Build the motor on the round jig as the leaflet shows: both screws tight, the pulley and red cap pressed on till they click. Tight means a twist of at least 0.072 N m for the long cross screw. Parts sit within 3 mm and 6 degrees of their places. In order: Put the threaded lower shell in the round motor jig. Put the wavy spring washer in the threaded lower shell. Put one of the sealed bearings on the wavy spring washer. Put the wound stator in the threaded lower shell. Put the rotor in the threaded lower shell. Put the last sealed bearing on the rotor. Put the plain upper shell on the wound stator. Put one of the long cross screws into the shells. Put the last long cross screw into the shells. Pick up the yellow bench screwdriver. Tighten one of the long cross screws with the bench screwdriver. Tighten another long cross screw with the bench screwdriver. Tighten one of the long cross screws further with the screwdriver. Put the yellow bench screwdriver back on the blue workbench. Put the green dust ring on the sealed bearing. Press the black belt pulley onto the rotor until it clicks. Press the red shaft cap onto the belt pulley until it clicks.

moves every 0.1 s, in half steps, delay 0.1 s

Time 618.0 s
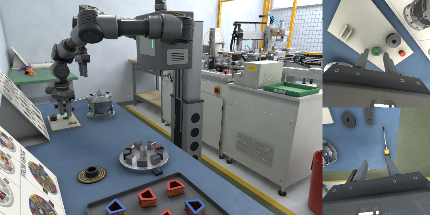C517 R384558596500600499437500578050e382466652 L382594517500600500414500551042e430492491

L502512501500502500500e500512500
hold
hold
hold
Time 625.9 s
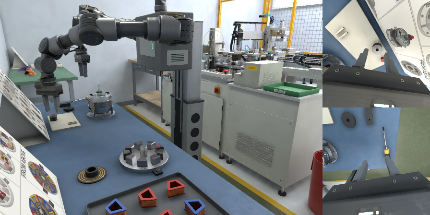C517 R384558596500600499437500578050e382466652 L370586512500600500404500527045e428495501

hold
hold
hold
hold
hold
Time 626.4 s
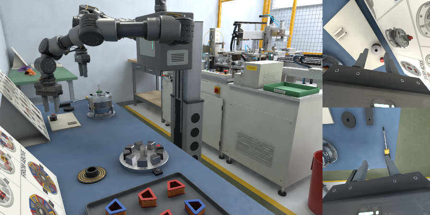C517 R384558596500600499437500578050e382466652 L369586512500600500404500527045e428495501

L501520498
L500538500
L502548501
L499542502
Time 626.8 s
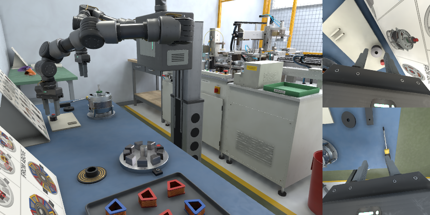C517 R384558596500600499437500578050e382466652 L370592512500600500404500527045e428499502

L500526500
L500510500
L501500498
L502500501500500500460
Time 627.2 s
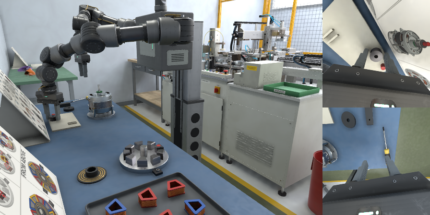C517 R384558596500600499437500578050e382466652 L370596512500600500404500527045e428502504

L500500500500500500460
L500500500500500500460
L500500500500500500466
hold
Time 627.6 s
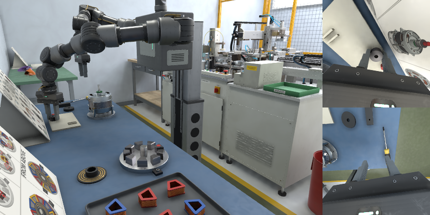C517 R384558596500600499437500578050e382466652 L369596512500600500404500527033e428502504

hold
L504474500
L512450504
L532430512
L555428524
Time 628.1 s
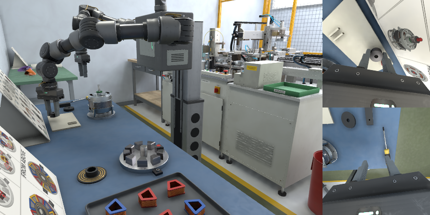C517 R384558596500600499437501578050e382466652 L371589513500600500404500527033e428498501

L570426530
L577432530
L580436532
L579436534
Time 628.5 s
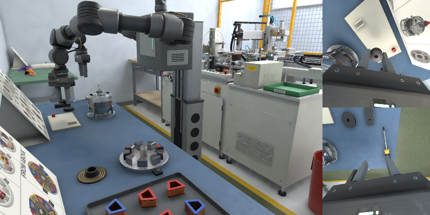C517 R384558595500600499437500578050e382466652 L385576518499600500404499527033e431484487

L579436534e521440473
L579438534e521440481
L581436535e522430491
L581438535e522432496
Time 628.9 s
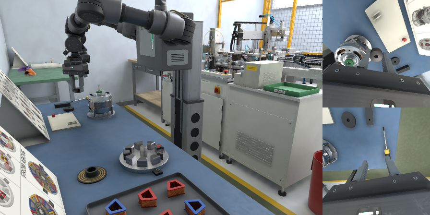C517 R384558596500600499437501578050e382466652 L400563525499600500404499527033e436473480

L584444534e521440498
L582458533e517460498
L570476530e511474501
L554492521
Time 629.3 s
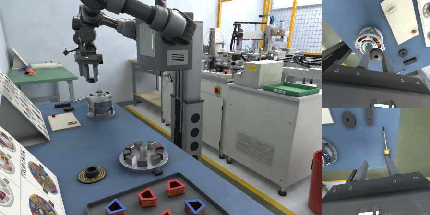C517 R384558596500600499437500578050e382466652 L416553532499600500404499527033e440462480

L531500514
hold
hold
hold
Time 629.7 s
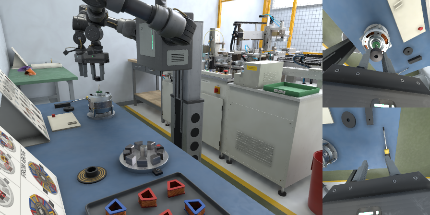C517 R384558596500600499437500578050e382466652 L422553534500600500404500527033e440460480

hold
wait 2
L503512499
L504526497
L502530496
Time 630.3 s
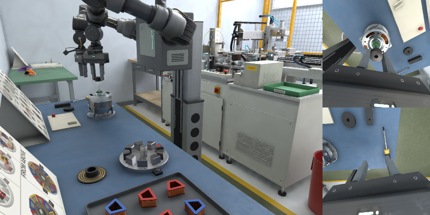C517 R384558596500600499437500578050e382466652 L422554534500600500404500527033e440462480

L501524498
hold
L502504501
hold
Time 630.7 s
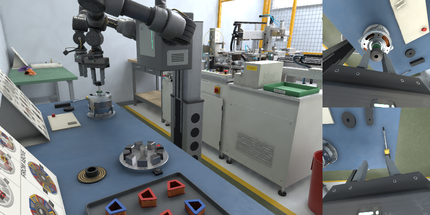C517 R384558595500600499437500578050e382466652 L422558533500600500404500527033e439465480

hold
hold
hold
L500512500
L500526500
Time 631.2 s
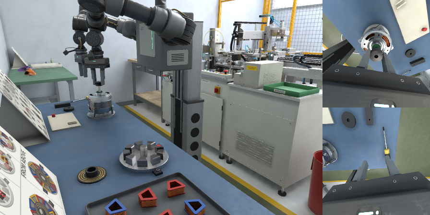C517 R384558595500600499437500578050e382466652 L422558533500600500404500527033e439465480

L500532500
L501528498
L501524498
L502518501
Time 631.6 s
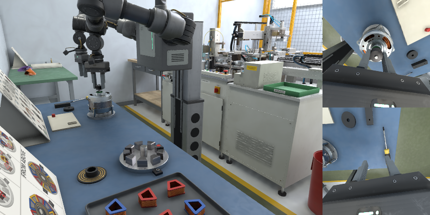C517 R384558596500600499437500578050e382466652 L422564533500600500404500527033e437469480

L502516501
L502520501
L500522500
hold
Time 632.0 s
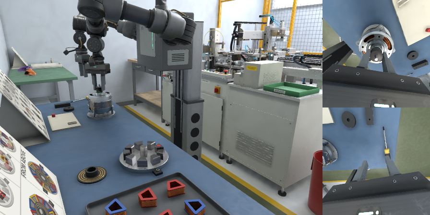C517 R385558596500600499437500578050e382466652 L422565534499600499404499527033e436470480

L499520497501500498500
L501518498
hold
hold
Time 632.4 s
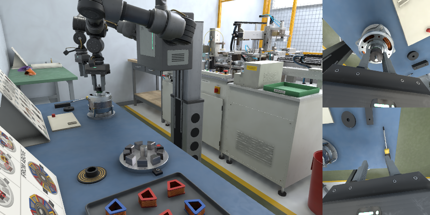C517 R385558596500600499437500578050e382466652 L422566534500600500404500527033e436471480

L501518498
L501520498
hold
hold
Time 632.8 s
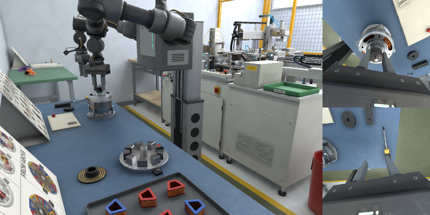C517 R385558596500600499437500578050e382466652 L422566534499600500404499527033e436471480

hold
L501512498
L501506498
L501498498
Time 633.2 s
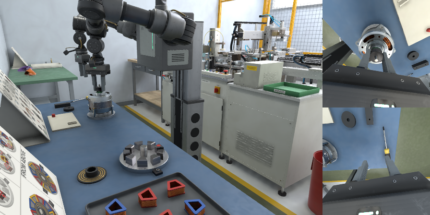C517 R385558596500600499437500578050e382466652 L422566534499600500404499527032e436471480

L501494498
L501492498
hold
L502492501500500500500
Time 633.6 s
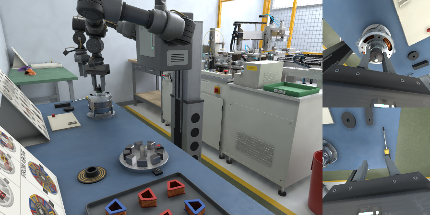C517 R384558595500600499437500578050e382466652 L422566533500600500404500527032e437471480

hold
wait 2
L500496500
L500500500500500500513
hold
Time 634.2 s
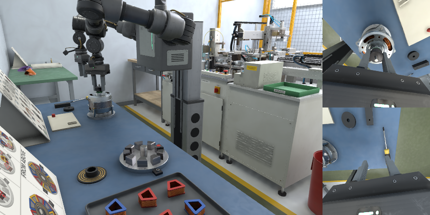C517 R384558595500600499437500578050e382466652 L422566533500600500404500527032e437471480

hold
hold
hold
hold
R494510477500506500480 L503474499
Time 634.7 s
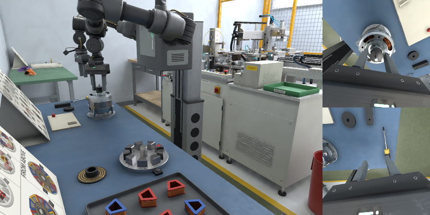C517 R384558596500600499437500578050e382466652 L422566533500600500404500527045e437471480

R487520451500514500500 L502448496
R480530422500520500500 L507430479e528442481
R474536406500526500500 L514434455e538446461
R473540396500528500500 L520460427e545466435
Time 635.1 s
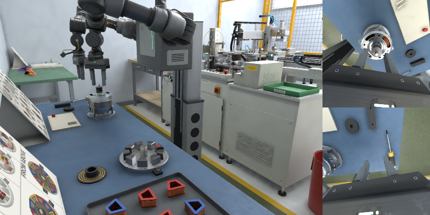C517 R381563585500600500446501584030e379470638 L423556531500600500404500527045e442461476

R473542391500528500500 L526492406e549490417
R473542391499528502500 L530510394e553506410
R472542393499530502500 L530512394
R471540395499530502500 L531512397
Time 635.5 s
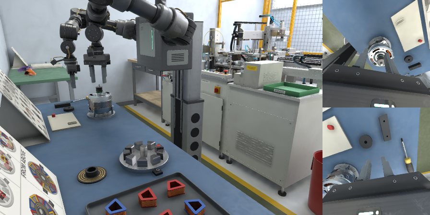C517 R376570566501600500461500592030e377475622 L427553515500600501404500527045e449460463

R471542395499530502500 L531510397
R473542396499528502500 L531512397
R471542395499528502500 L529512396
R472540398499528502500 L529512400e573512437
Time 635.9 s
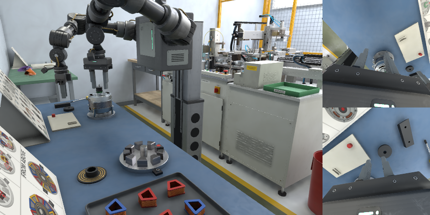C517 R370580543501600500483500599030e382487595 L434556492500600501404500527045e467465442

R474536406499526502500 L527510408e570508446
R479528426499522502500 L522506426
R484520449499516502500 L516506447
R490510475 L507502474
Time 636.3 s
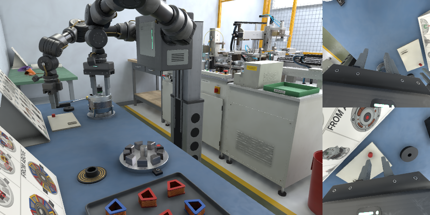C517 R366586525500600500499500600030e392496576 L439558475500600501404500527045e479467433

R496504491
hold
hold
hold
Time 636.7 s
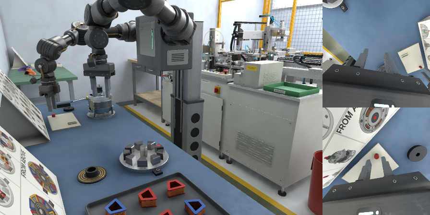C517 R365587523500600500502500600030e393496574 L439558473500600501404500527045e479467432

L501500498
hold
hold
hold
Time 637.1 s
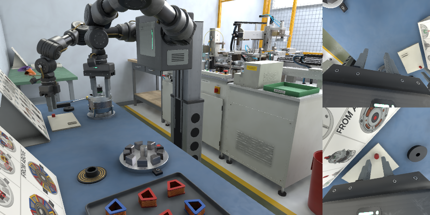C517 R365587523500600500501500600030e393496574 L439558472500600501404500527045e479467432

hold
hold
R499516502
R499534502
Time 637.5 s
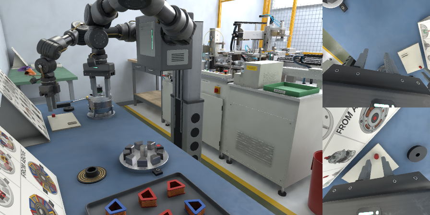C517 R365588523500600500501500600030e393497574 L439558472500600501404500527045e479467432

R499544502
R497538501500502500500
R499524502
R500508500500500500500
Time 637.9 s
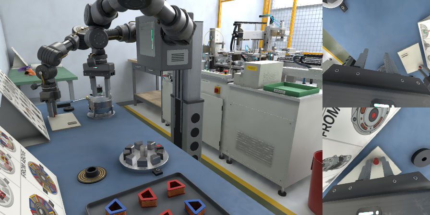C517 R364595524500600500502500600030e395502573 L439558472500600500404500527045e479467432

R500500500
hold
hold
R500500500500500500470
hold
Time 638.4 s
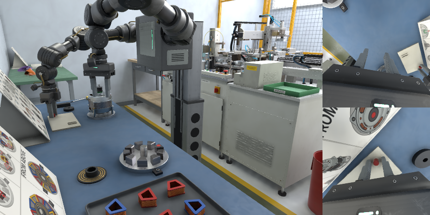C517 R364596524500600500502500600030e395503573 L439558472500600500404500527045e479467432

hold
hold
hold
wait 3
R504474502
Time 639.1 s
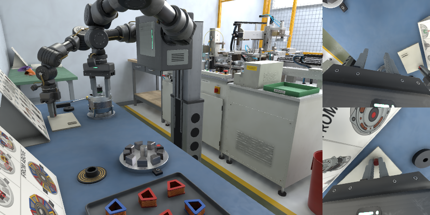C517 R364596524500600500502500600015e395503573 L439558472500600500404500527045e479467432

R514448503
R537432508
R563432512
R580432514e476438542
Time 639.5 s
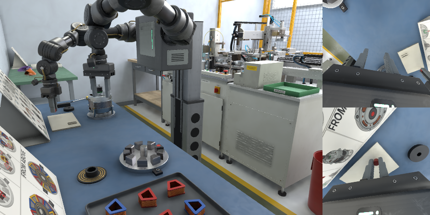C517 R367588524500600500502500600015e392496577 L439558472500600501404500527045e479467432

R585436515e485440533
R587440514e495436522
R589440515e501438516
R589440515e507438508
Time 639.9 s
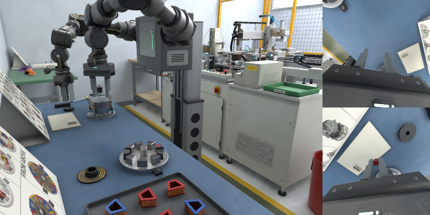C517 R383575527499600499502501600015e388484584 L439558472500600501404500527045e480468432

R588440516e511440506
R588440516e515442501
R591442515e519444498
R589444515e525438495
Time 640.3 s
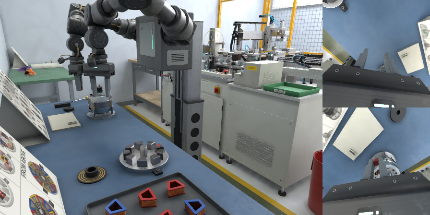C517 R401563530499600499502501600015e390471586 L439558472500600501404500527045e479467432

R585450515e527444491
R574470513e522464489
R560492511
R533500506
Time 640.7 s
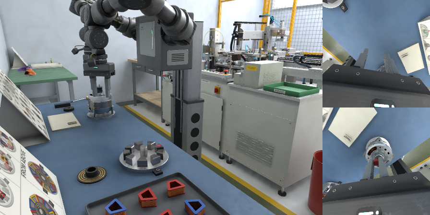C517 R418553532499600499502501600015e394461585 L439558472500600501404500527045e479467432

R512500502
R502500501
hold
hold
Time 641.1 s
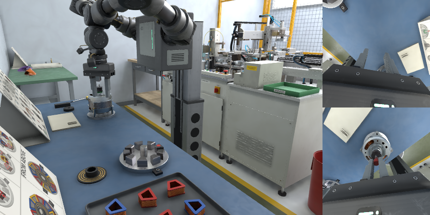C517 R422553533500600500502500600015e395461584 L439558472500600501404500527045e479467432

hold
hold
R500512500
R499524502
R499528502
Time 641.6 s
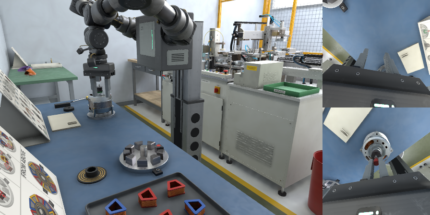C517 R422555533500600500502500600015e395463583 L439558472500600500404500527045e479467432

R499522502
R500512500
R500504500
hold
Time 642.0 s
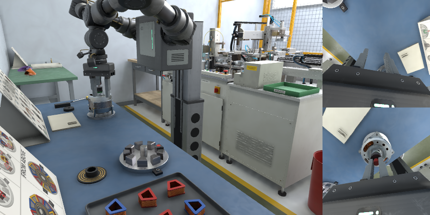C517 R422559533500600500502500600015e394465583 L439558472500600501404500527045e479467432

hold
R500506500
R500512500
R502516501
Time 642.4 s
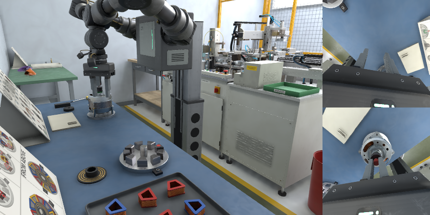C517 R422560533500600500502500600015e394466582 L439558472500600500404500527045e479467432

R502514501
R501514503
hold
R499514502503500499500
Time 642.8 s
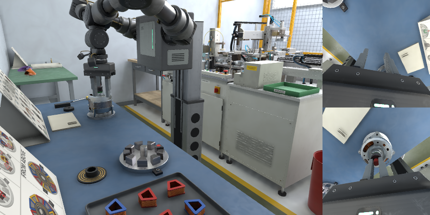C517 R422560533500600499502501600015e394466582 L439558473500600500404500527045e479467432

hold
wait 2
R499506502
R499498502
R499496502
